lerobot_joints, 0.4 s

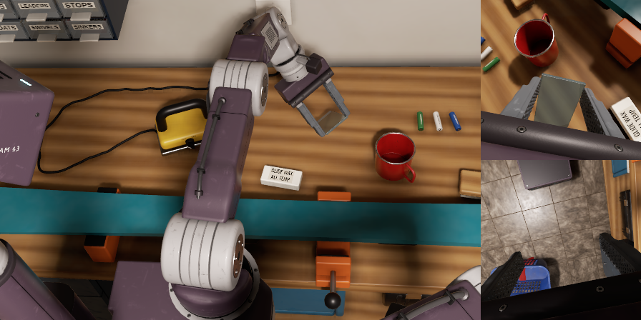R joints -35 31 81 0 68 35, 403 59 326, 0 0 -100, 0 100 0, 110. L joints 84 77 43 32 75 29, 242 650 138, 49 -22 -84, -74 -61 -27, 59. Torso joints 855. Camera 242 -214 1266, -14 55 -82, 99 9 -11
{"right_j1.pos": -35.4, "right_j2.pos": 30.6, "right_j3.pos": 81.4, "right_j4.pos": 0.0, "right_j5.pos": 68.0, "right_j6.pos": 35.5, "right_grip.pos": 100, "left_j1.pos": 84.1, "left_j2.pos": 76.8, "left_j3.pos": 42.6, "left_j4.pos": 31.9, "left_j5.pos": 74.6, "left_j6.pos": 28.7, "left_grip.pos": 53, "t1.pos": 855.0}

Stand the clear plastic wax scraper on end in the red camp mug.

{"right_j1.pos": -35.4, "right_j2.pos": 30.6, "right_j3.pos": 81.4, "right_j4.pos": 0.0, "right_j5.pos": 68.0, "right_j6.pos": 35.5, "right_grip.pos": 100, "left_j1.pos": 85.9, "left_j2.pos": 75.9, "left_j3.pos": 45.8, "left_j4.pos": 43.0, "left_j5.pos": 78.3, "left_j6.pos": 35.4, "left_grip.pos": 44, "t1.pos": 855.0}
